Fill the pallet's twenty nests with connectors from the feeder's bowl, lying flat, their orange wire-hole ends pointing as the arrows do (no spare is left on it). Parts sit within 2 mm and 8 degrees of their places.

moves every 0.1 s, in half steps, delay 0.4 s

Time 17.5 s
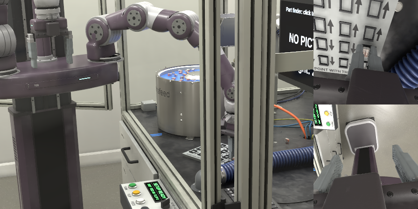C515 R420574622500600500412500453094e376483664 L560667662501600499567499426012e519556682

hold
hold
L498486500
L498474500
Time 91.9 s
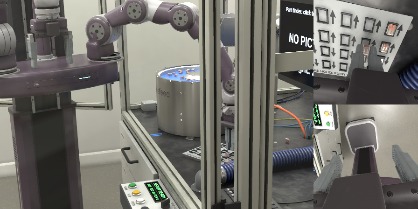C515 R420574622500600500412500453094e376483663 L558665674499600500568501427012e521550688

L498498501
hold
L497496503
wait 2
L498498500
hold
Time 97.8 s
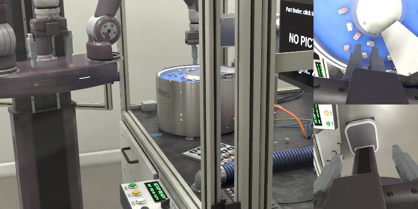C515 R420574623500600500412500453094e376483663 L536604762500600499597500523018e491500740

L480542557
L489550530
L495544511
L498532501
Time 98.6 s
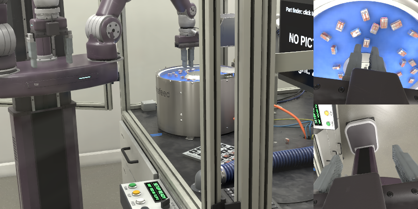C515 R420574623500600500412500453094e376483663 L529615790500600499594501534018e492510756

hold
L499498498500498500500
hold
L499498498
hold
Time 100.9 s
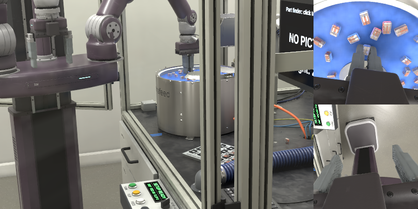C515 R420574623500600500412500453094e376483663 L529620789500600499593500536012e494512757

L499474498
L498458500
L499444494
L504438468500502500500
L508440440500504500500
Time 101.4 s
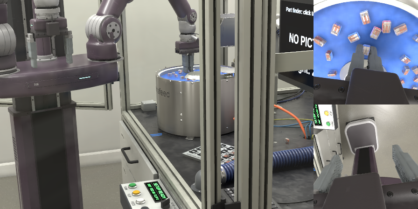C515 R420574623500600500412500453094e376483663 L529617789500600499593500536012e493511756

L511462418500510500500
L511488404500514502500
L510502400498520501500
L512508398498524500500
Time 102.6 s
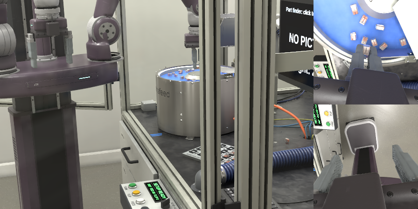C515 R420574623500600500412500453094e376483663 L537606737500600501600500496012e491498727

L513514396498532501500
L512522398498532501500
L511534404496530499500
L509546410497530497500
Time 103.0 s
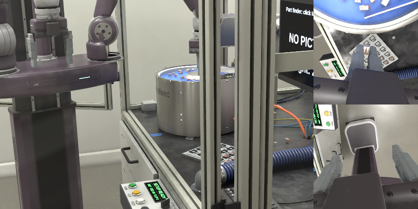C515 R420574622500600500412500453094e376483663 L540608715500600501596501473012e493499717

L510556416498532500500
L508566424498532500500
L508578434498530500500
L506588442499530498500
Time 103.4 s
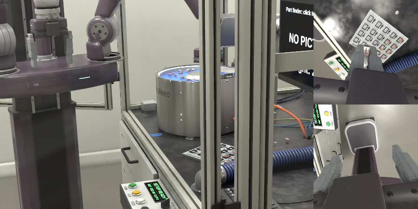C515 R420574622500600500412500453094e376483663 L542615697500600501589501455012e499504706

L503594453499526498500
L501598463497522497500
L500598475496516499500
L499592485499510498500
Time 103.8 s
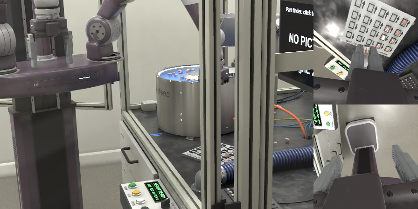C515 R420574622500600500412500453094e376483663 L544632682499600501577502436012e508517695

L498578491
L497566495
L496548499
L498532500
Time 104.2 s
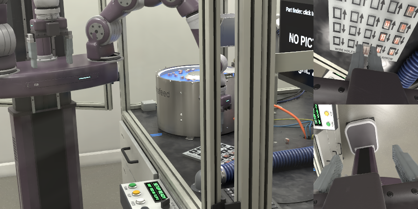C515 R420574622500600500412500453094e376483663 L545655676499600500568501427012e514534689

L498516501
L496504501
hold
hold
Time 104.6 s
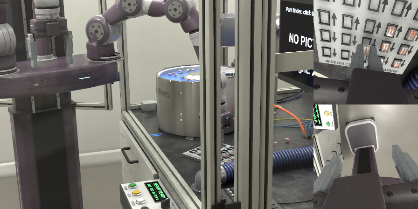C515 R420574622500600500412500453094e376483663 L545664675500600500568500427012e517544688

hold
hold
hold
L498498501
hold
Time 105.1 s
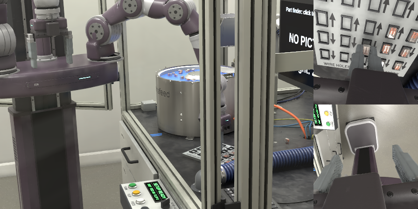C515 R420574622500600500412500453094e376483663 L545665676500600500568500427012e517544688

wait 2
L500500502
L500504502
L500506502
L500504500
L500504500
L498504501
hold
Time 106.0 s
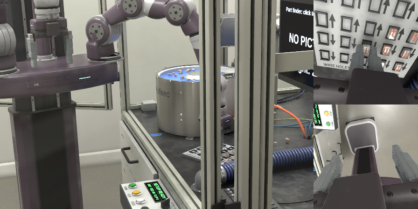C515 R420574622500600500412500453094e376483663 L545665676500600500568500427012e517545688

hold
hold
L498498500
hold
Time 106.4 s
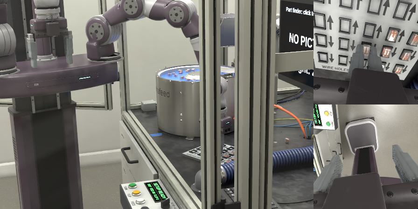C515 R420574622500600500412500453094e376483663 L545667676500600500568500427012e517546688

hold
L498498501
hold
hold
L498498501500500500514
L498498501500500500506
hold
L498498500
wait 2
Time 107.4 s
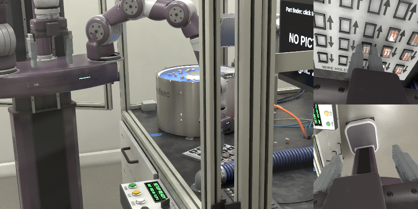C515 R420574622500600500412500453094e376483663 L545667676500600500568500427026e517546688

hold
L498486501
L496472501
L496454501
L498440501
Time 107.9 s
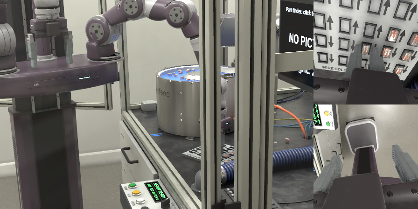C515 R420574622500600500412500453094e376483663 L545667676500600500568500427018e517547688

L499422506
L498406510
L494398515500498502500
L492396523501496502500
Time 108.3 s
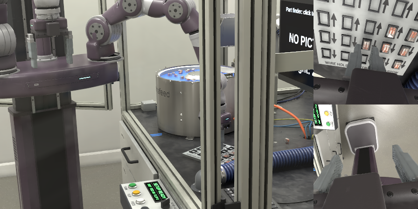C515 R420574622500600500412500453094e376483663 L545660676500600500568500427018e515539688

L489400538501494502500
L486406550500494500500
L485414564500494500500
L482422574501494502500
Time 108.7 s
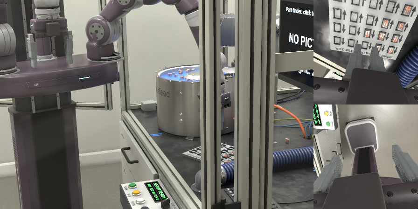C515 R420574622500600500412500453094e376483663 L544640678500600499569499427018e509521693

L482434582501492502500
L480446590501492502500
L481456594501494502500
L480464598502494500500
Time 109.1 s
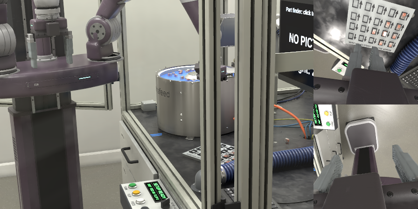C515 R420574622500600500412500453094e376483663 L542619692501600499572499431018e500506703

L479474604502494500500
L479480606502494500500
L479486606504494501500
L479490604504494501500
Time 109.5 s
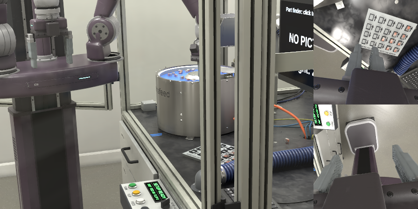C515 R420574622500600500412500453094e376483663 L538610709500600499575499434018e493499715

L477492604502494500500
L479490606502494500500
L478488608502494500500
L476488607502494500500
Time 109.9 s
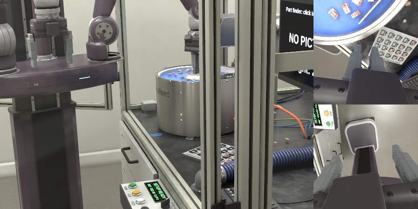C515 R420574623500600500412500453094e376483663 L534606731500600499578499437018e489497725

L476490607504494501500
L478492608504494501500
L478492608502494500500
L479492606
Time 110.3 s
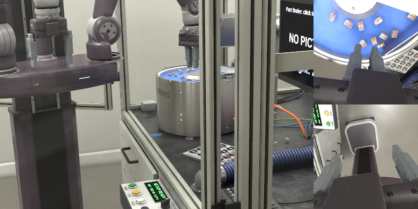C515 R420574623500600500412500453094e376483663 L530605754501600499581499441018e486497735

L478506600504498501500
L477524587504498501500
L484544558
L493552529
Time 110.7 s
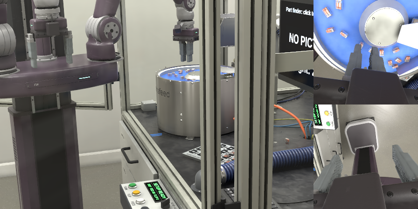C515 R420574623500600500412500453094e376483663 L526603777501600499583499445018e485500746

L497546512502500500500
L500532502
L500516500
hold
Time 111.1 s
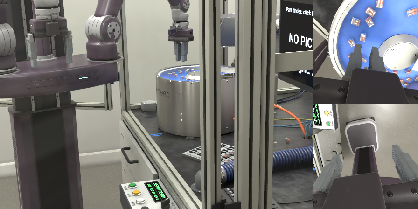C515 R420574623500600500412500453094e376483663 L522611792500600499584500445018e487506756

hold
hold
hold
hold
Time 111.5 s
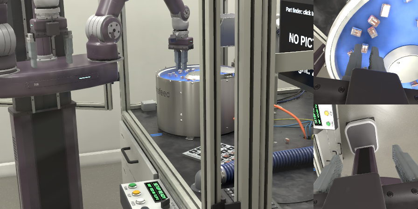C515 R420574623500600500412500453094e376483663 L522616793500600500584500445018e488509757

L499498498
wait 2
L500498498
hold
L499500498
L498504500
L498508501
L498510501
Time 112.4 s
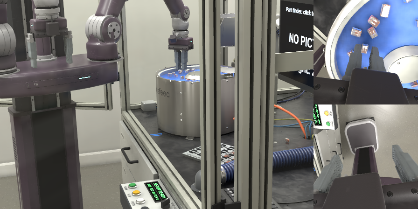C515 R420574623500600500412500453094e376483663 L523616793500600500584500445018e489509757

L498512500
L498510500
L496508499
L496504499
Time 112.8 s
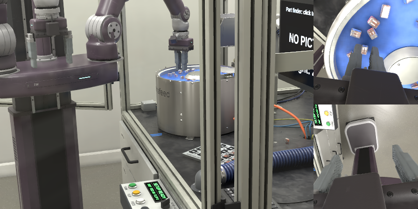C515 R420574623500600500412500453094e376483663 L523617793500600500584500445018e489510758

hold
hold
L500498498500502500491
hold
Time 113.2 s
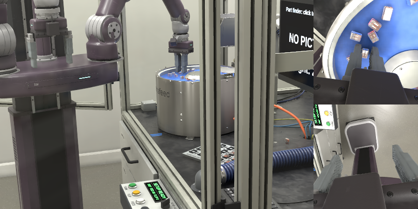C515 R420574623500600500412500453094e376483663 L522620793500600500584500445018e490511759

L498498500500500500500
L498498500
hold
hold
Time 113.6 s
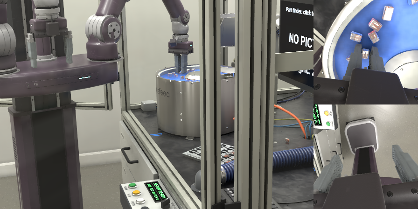C515 R420574623500600500412500453094e376483663 L522620793500600500583500445012e490512759

L499488498
L499474498
L500458498
L499448494
L503440472
